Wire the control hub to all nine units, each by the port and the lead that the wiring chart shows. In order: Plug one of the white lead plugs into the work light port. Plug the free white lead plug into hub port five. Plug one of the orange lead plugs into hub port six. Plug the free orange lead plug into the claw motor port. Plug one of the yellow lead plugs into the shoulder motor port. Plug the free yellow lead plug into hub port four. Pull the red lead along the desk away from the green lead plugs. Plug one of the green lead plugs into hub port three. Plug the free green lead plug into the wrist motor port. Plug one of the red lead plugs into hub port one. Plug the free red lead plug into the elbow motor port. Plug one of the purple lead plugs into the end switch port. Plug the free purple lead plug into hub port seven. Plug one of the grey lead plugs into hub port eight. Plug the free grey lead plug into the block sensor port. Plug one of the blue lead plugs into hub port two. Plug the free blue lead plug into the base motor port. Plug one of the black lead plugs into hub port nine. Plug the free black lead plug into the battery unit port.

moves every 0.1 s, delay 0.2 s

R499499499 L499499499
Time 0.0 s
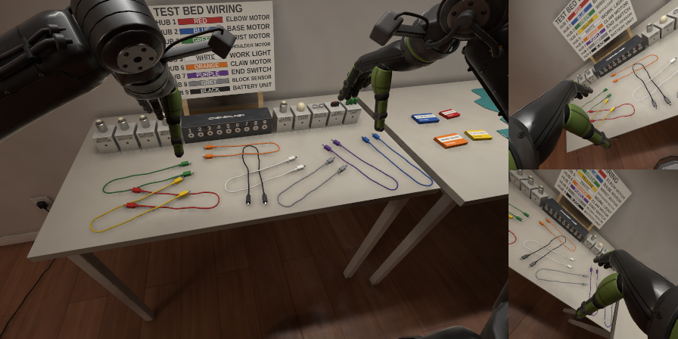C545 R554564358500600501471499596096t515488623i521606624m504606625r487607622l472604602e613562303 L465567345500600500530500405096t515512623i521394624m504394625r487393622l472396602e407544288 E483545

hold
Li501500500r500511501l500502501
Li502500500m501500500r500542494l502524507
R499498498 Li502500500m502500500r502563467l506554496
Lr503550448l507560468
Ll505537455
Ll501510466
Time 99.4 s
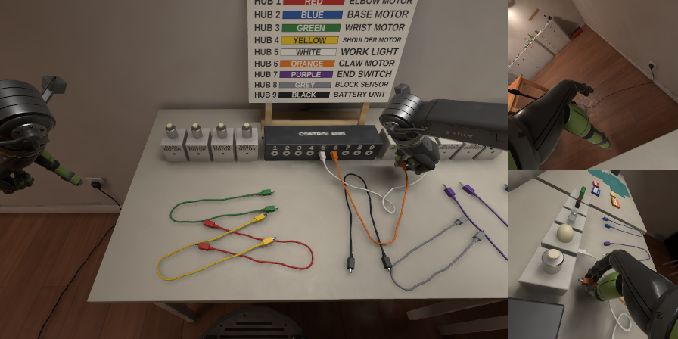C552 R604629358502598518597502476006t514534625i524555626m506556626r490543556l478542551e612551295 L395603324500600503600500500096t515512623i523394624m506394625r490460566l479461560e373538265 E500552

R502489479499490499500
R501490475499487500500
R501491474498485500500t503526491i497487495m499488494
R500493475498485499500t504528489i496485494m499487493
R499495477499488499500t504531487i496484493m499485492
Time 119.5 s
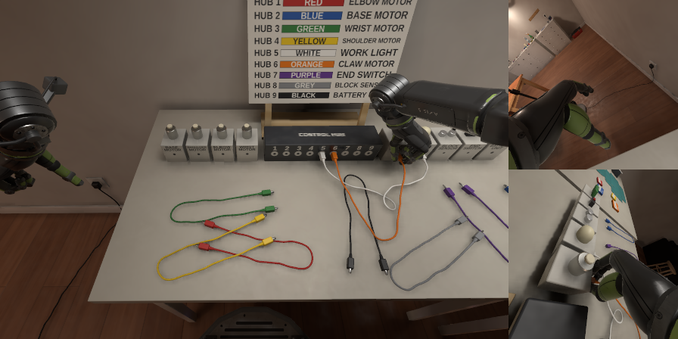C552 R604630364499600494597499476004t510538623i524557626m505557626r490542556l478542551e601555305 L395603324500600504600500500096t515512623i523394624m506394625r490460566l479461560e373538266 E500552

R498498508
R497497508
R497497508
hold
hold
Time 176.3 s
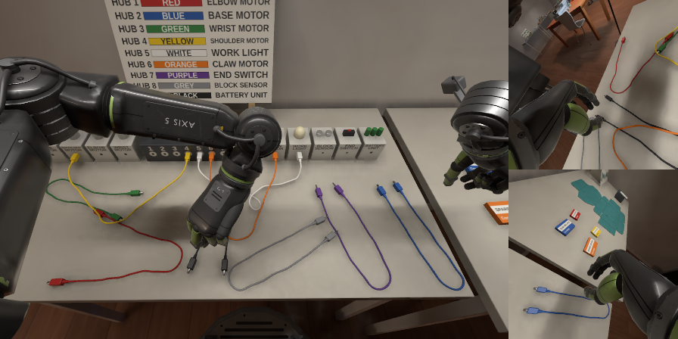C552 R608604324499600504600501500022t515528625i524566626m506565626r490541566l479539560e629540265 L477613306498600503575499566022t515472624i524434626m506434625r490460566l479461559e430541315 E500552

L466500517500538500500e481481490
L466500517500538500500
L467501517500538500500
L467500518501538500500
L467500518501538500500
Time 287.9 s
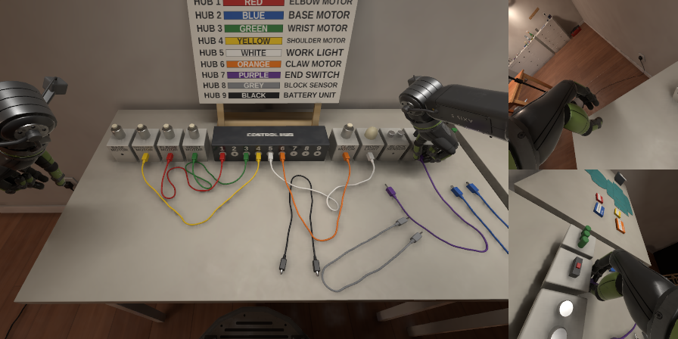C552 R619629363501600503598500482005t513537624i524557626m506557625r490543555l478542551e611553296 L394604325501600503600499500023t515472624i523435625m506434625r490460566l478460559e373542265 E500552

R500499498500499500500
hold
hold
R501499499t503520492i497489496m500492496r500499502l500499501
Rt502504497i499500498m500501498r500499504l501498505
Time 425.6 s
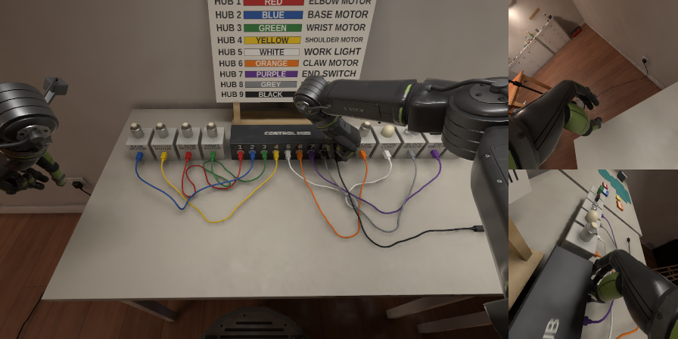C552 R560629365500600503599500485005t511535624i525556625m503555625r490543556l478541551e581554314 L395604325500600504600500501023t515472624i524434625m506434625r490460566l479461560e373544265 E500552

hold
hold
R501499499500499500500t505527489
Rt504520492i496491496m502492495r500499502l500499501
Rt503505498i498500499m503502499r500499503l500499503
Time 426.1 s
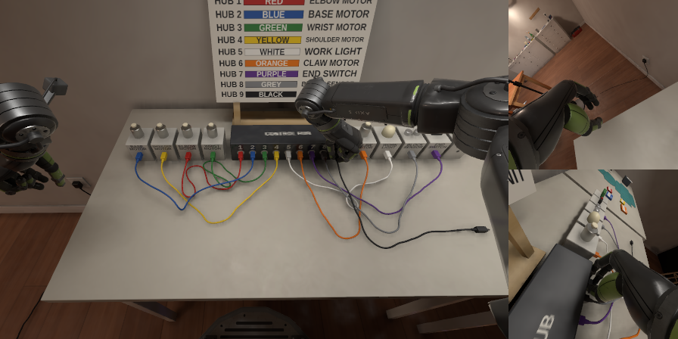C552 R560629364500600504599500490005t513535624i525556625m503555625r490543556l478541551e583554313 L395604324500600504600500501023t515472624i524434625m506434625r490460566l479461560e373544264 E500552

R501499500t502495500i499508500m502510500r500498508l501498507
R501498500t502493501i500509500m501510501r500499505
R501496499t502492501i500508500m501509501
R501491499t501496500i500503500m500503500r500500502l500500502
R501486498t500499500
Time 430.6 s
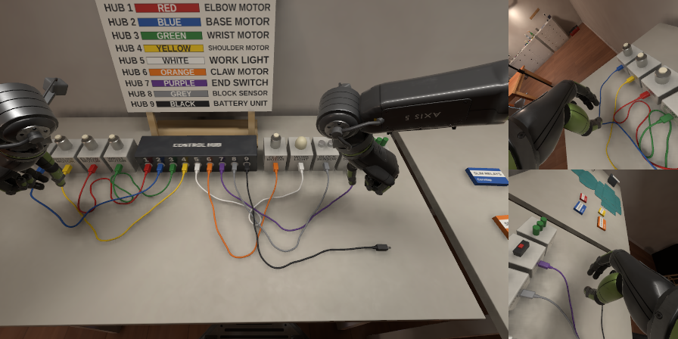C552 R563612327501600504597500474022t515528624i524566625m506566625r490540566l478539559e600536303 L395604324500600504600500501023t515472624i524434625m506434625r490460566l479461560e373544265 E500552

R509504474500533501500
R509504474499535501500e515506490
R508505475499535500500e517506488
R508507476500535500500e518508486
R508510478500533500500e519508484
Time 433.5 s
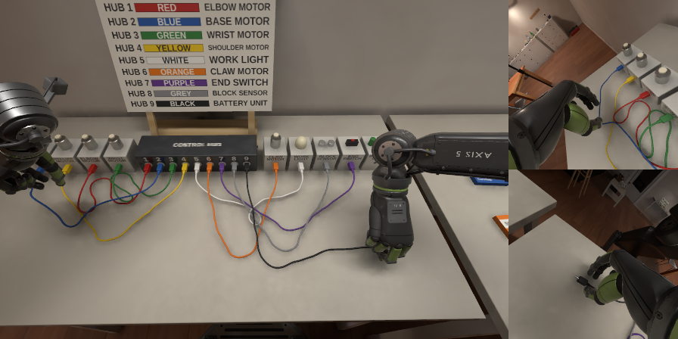C552 R573633302503600500501500400022t515528624i524566625m507566625r490540566l478539559e618551288 L394604325500600504600500501023t515472624i524434625m506434625r490460566l479461560e372544265 E500552

R500503499
hold
hold
R501500500t500505500i500496500m500495500
R502500501
Ri500496500m500495500
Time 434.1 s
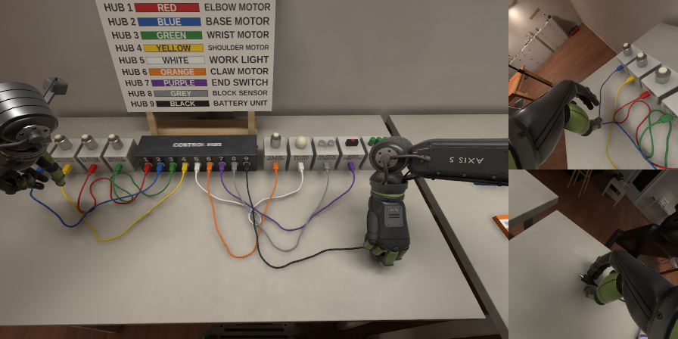C552 R573636302503600500501500400022t515529624i524566625m507565625r490540566l478539559e618552289 L394604325500600504600500501023t515472624i524434625m506434625r490460566l479461560e373544265 E500552

Rt500504500i500495500m500495500
Rt500504500m500495500
Rt500505500i500495500m500495500
Rt500500499i500495500m500501500
Rt500507498i499498499m500498499
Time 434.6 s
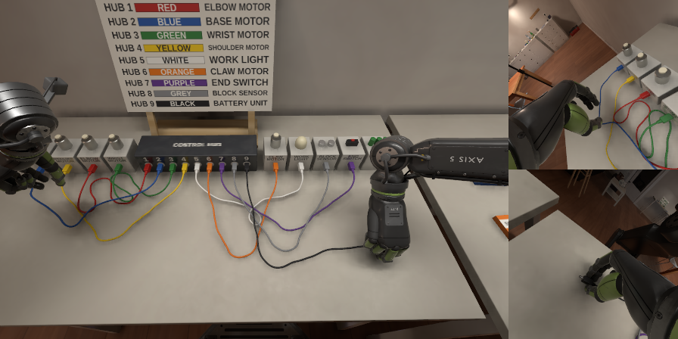C552 R573636303503600501501501400010t515533625i524559626m507557626r490540566l478539559e618552289 L395604325500600504600500501023t515472624i524434625m506434625r490460566l479461560e373544265 E500552

Rt502518493i498494497m499493496r500500497l501500498
Rt503528489i497489495m499488494
Rt504528488i497487494m499487493r500500497l501501497
Rm499487494r500500497
R500493499i498487495l501500498e501493499
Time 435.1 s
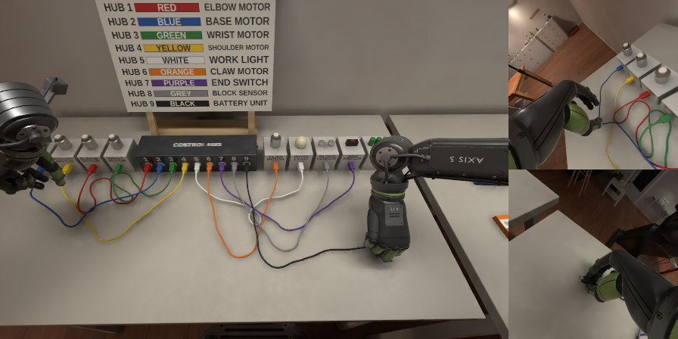C552 R573636303503600500501500400006t515536624i523558625m507557625r490540563l479540557e618552289 L395604325500600504600500501023t515472624i524434625m506434625r490460566l479461560e373544265 E500552

R500486499r500500497l500500498
R501481500500495500500l500500498
R502479502500489499500r500501497l500500498
R502479504500483499500
R503481506500478499500t504527488r500501497l500501498
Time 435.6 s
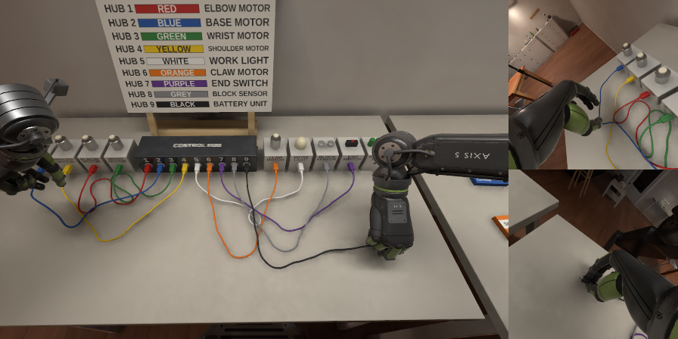C552 R573631303503600501506500400006t515537624i524558625m506556625r490540560l479540554e618548288 L394604324500600504600500501023t515472624i524434625m506434625r490460566l479461560e373544265 E500552

R505483507501475498500
R506485509501473498500
R506487511501473498500r500501499l500501499
R506489512501473498500e492489506
R507491512501473499500e493489504
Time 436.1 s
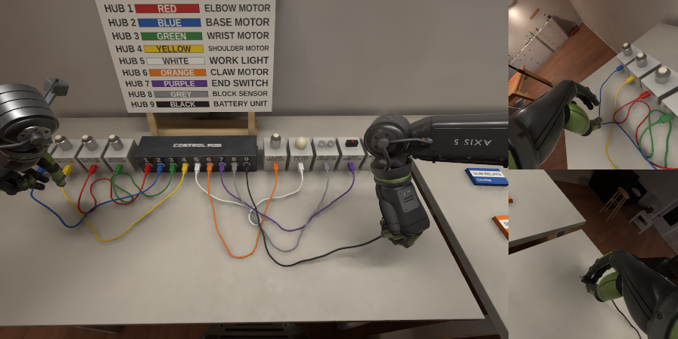C552 R576621308505600504549501413005t515537624i524558625m506557625r490541557l478541552e615543292 L395604324500600504600500501023t515472624i524434625m506434625r490460566l479461560e373544265 E500552

R508493512501473499500
R508495513502472499500
R509497514502472498500
R509497514502473499500
R509498514502473499500
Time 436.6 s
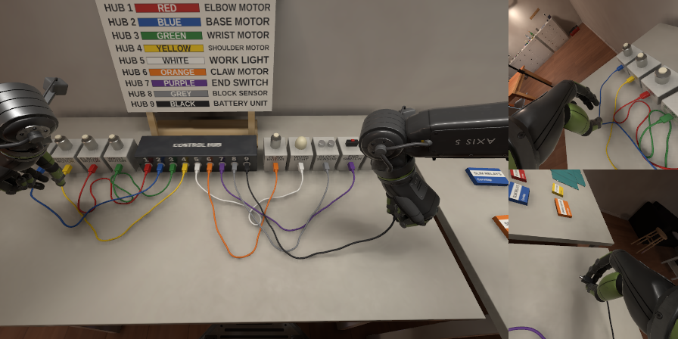C552 R580617315504600509586501450005t515537624i524558625m506557625r490542556l478542551e614539292 L395604324500600504600500501023t515472624i524434625m506434625r490460566l479461560e373544265 E500552

R509499514502475499500
R508500514502477500500
R508502513501479500500
R508504511501482500500
R506507509502487500500
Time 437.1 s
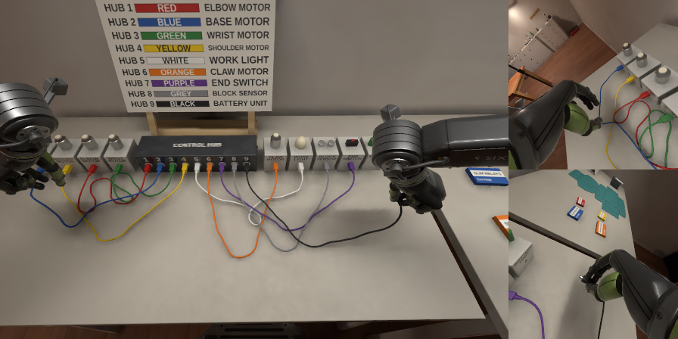C552 R584617324500599513600501495005t515537624i524558625m506557625r490542556l478542551e618539286 L394604324500600504600500501023t515472624i524434625m506434625r490460566l479461560e373544265 E500552

R505509507501491500500e507511494
R503510504501495500500e503513498
R502510501e503511499
hold
R500500499
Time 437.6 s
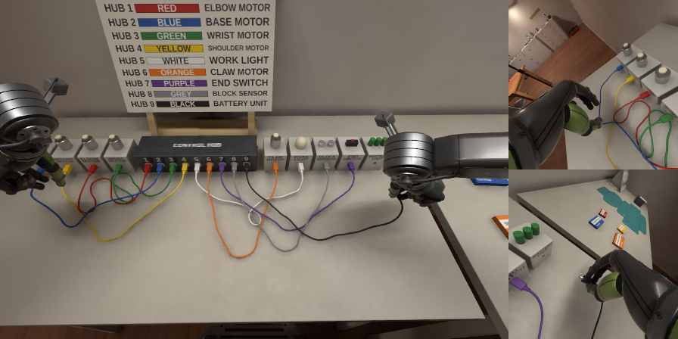C552 R586623328497599514599501514005t515537624i524558625m506557625r490542556l478542551e621544283 L394604324500600504600500501023t515472624i524434625m506434625r490460566l479461560e372544265 E500552

hold
hold
R500502505499502500500
R500504512498504500500
R500506519496506500500
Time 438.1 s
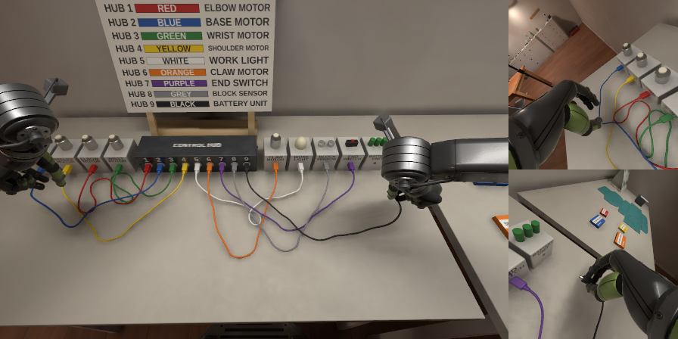C552 R586624330498599513599501512005t515537624i524558625m506557625r490542556l478542551e621544285 L394604325500600504600500501023t515472624i524434625m506434625r490460566l479461560e372544265 E500552

R500507523495508499500
R500506524495509499500
R500505523496509500500
R500504519497507500500
R500503515498505500500
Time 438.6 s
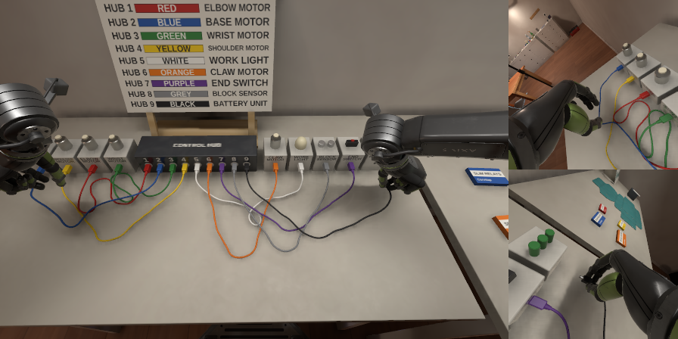C552 R586628341500600505600500498005t515537624i524558625m506557625r490542556l478542551e612546295 L395604324500600504600500501023t515472624i524434625m506434625r490460566l479461560e373544265 E500552

R500502510499503500500
R500501507
R501500503
hold
R501499499
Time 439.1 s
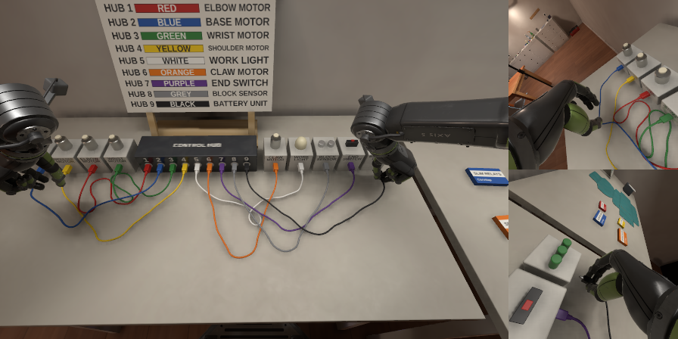C552 R586629347500600503600500493005t515537624i524558625m506557625r490542556l478542551e608547299 L395604324500600504600500501023t515472624i524434625m506434625r490460566l479461560e373544265 E500552

hold
R500499500
R500499503
R500499507
R500499508499500501500
R500499507
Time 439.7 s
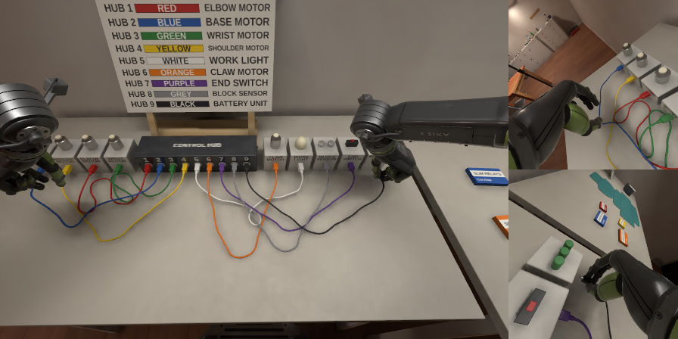C552 R586629349500600503600500493005t515537624i524558625m506557625r490542556l478542551e607548300 L394604324500600504600500501023t515472624i524434625m506434625r490460566l479461560e373544265 E500552

R501499505
R501499503
R500499502
R500499501
R500499501
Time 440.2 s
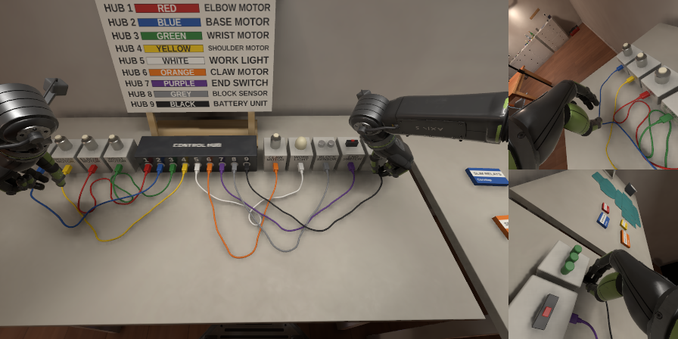C552 R586629352499600502600501493005t515537624i524558625m506557625r490542556l478542551e605548301 L395604324500600504600500501023t515472624i524434625m506434625r490460566l479461560e373544265 E500552

R501499502
R500499502
R500499502
hold
hold
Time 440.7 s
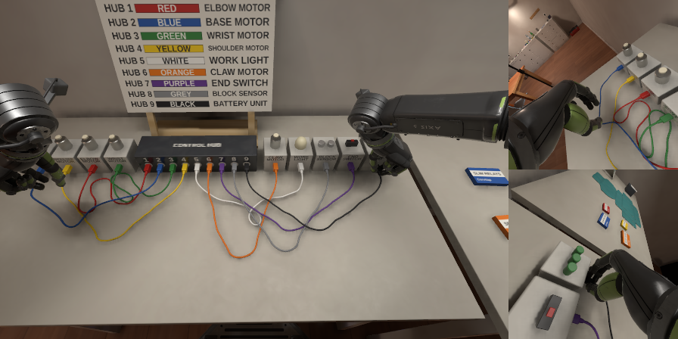C552 R586629353499600502600501493005t515537624i524558625m506557625r490542556l478542551e605548301 L394604324500600504600500501023t515472624i524434625m506434625r490460566l479461560e373544265 E500552

R499498502500502500500
R498498504500505500500
R498498505500504500500
R499498506500502500500
R499498506501501500500
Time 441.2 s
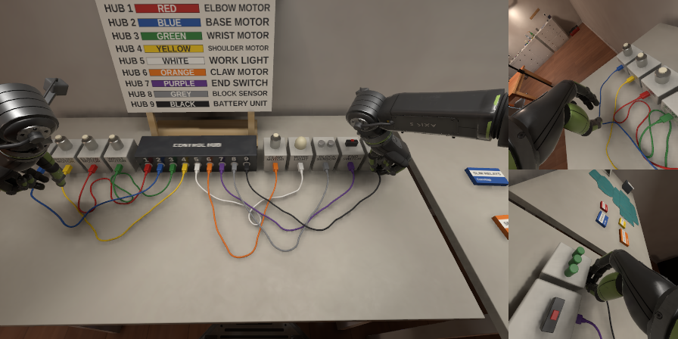C552 R586629354500600500599500488005t514537624i524558625m506557625r490542556l478542551e603549303 L394604325500600504600500501023t515472624i524434625m506434625r490460566l479461560e373544265 E500552

R499498506
R499498507
R499498509
R499498509
R499499508
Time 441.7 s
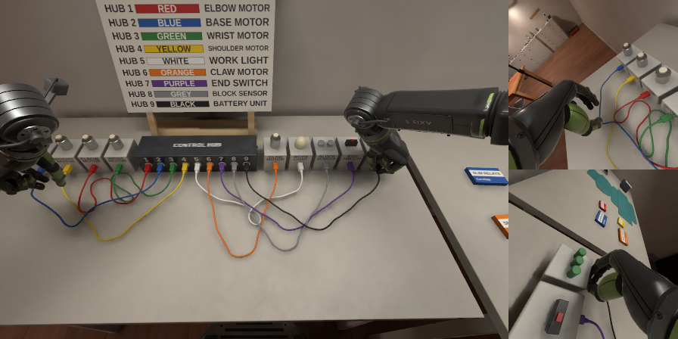C552 R586629355500600500599500487005t514537624i524558625m506557625r490542556l478542551e602549304 L394604325500600504600500501023t515472624i524434625m506434625r490460566l479461560e373544266 E500552

R499498507
hold
hold
hold
R499498503502498501500
R500498499503496501500
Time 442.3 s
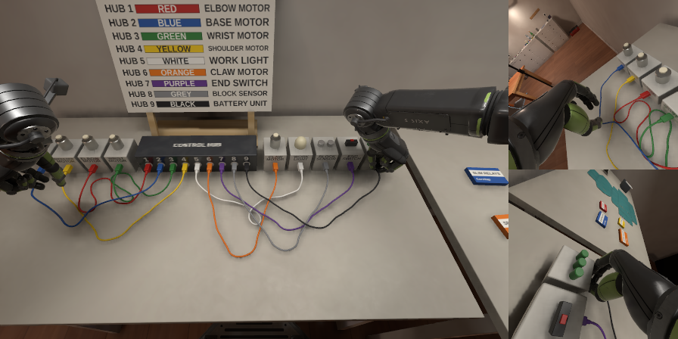C552 R586629356500600500599500486005t513538623i524558625m506558626r490542556l478542551e601549305 L394604325500600504600500501023t515472624i524434625m506434625r490460566l479461560e373544266 E500552

R500498497502495500500
R500498496501496500500
hold
hold
hold
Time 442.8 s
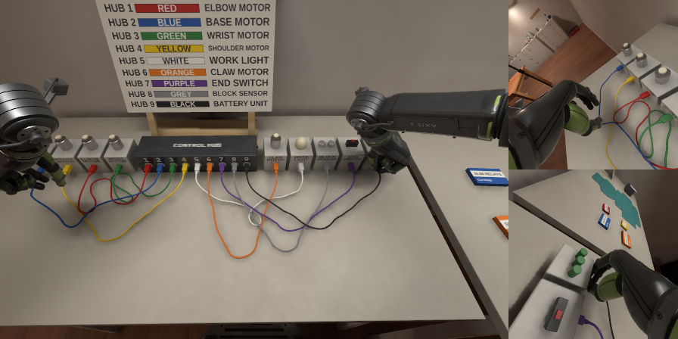C552 R586629354500600502600501492005t515537624i524559626m506557625r490542556l478542551e604548301 L394604324500600504600500501023t515472624i524434625m506434625r490460566l479461560e372544265 E500552

R500498499t503523490i497487495m499488494r500501500l500500501
R501499500t501511496i498495498m500496497r500500503
Rt500497500i499503499m500505499r500498508l500499504
R500498499t500491501i500506500m501508500r500499506l501498505
Rt500491501i500506500m500508501r500499503
R501497499m500505501r500500502
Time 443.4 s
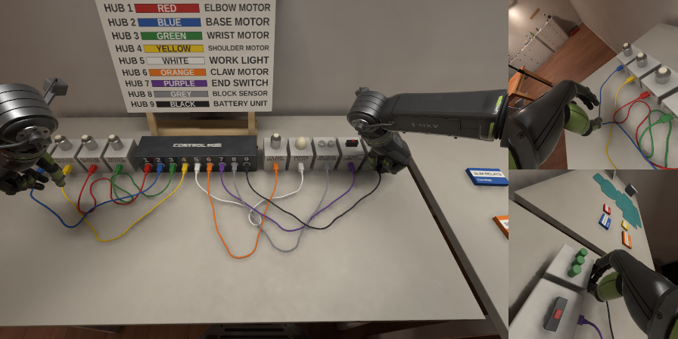C552 R586629354500600502600501492010t515535624i524561625m506560624r490541561l478541554e604548302 L395604324500600504600500501023t515472624i524434625m506434625r490460566l479461560e373544265 E500552

R501492499t500498500m500501500r500500502l500500502
R501485499r500500502
R501479498500499500500i500499500r500500502l500500502e502487497
R503475495
R509472488500499500500
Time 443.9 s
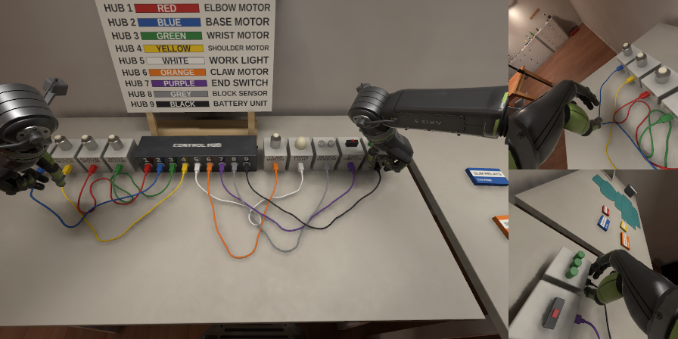C552 R586624354500600502600501493022t515528624i524566625m506565625r490541565l478540558e605545301 L394604324500600504600500501023t515472624i524434625m506434625r490460566l479461560e373544265 E500552

R516470479500498500500l501499501
R524473470500497500500
R529478463500497500500
R529484463500498500500
R527489466500498500500
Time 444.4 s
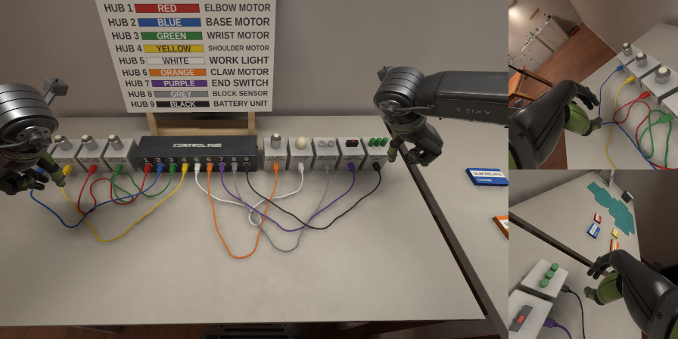C552 R594610343500600503600500497022t515528624i524565625m506565625r490541566l479539560e619538286 L395604324500600504600500501023t515472624i524434625m506434625r490460566l479461560e373544265 E500552

R523492470
R519494475500499500500
R515495480
R511496484
R506497491
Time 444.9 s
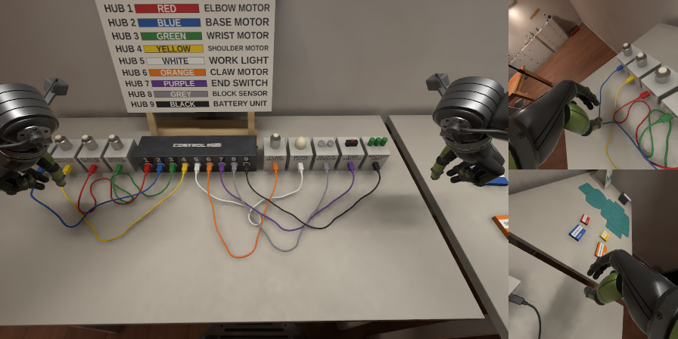C552 R607605327499600504600501500022t515528624i524565625m506565625r490541566l479539560e630542267 L394604325500600504600500501023t515472624i524434625m506434625r490460566l479461560e372544265 E500552

hold
hold
hold
R500499499
hold
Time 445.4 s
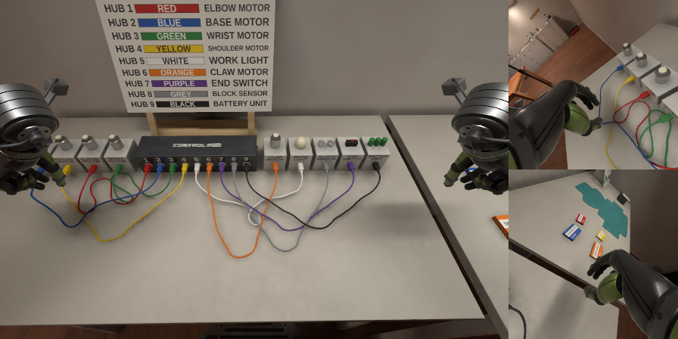C552 R609604324499600503600501500022t515528624i524565625m506565625r490541566l479539560e631543265 L394604325500600504600500501023t515472624i524434625m506434625r490460566l479461560e372544265 E500552

hold
hold
hold
hold
hold
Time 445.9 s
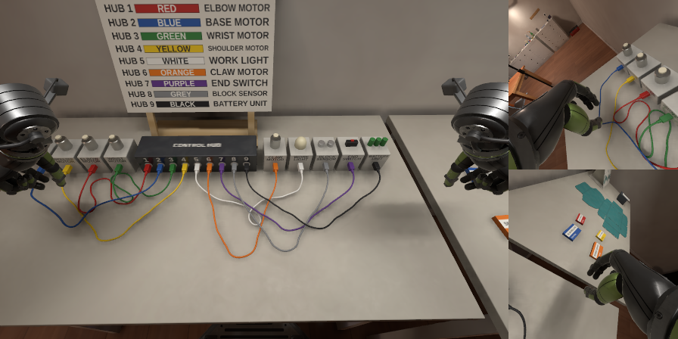C552 R609604324499600503600501500022t515528624i524565625m506565625r490541566l479539560e631543265 L394604325500600504600500501023t515472624i524434625m506434625r490460566l479461560e372544265 E500552

hold
hold
hold
hold
hold
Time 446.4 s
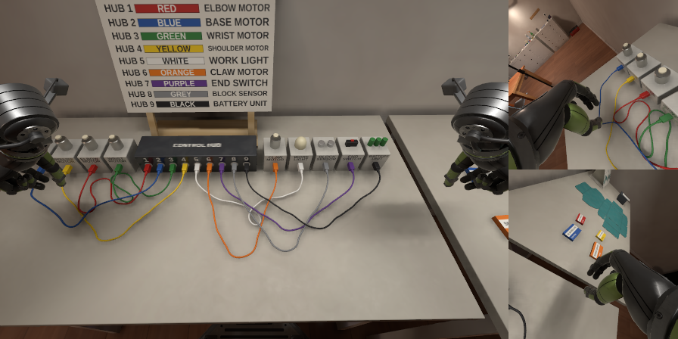C552 R609604324499600503600501500022t515528624i524565625m506565625r490541566l479539560e631543265 L394604325500600504600500501023t515472624i524434625m506434625r490460566l479461560e372544265 E500552

done
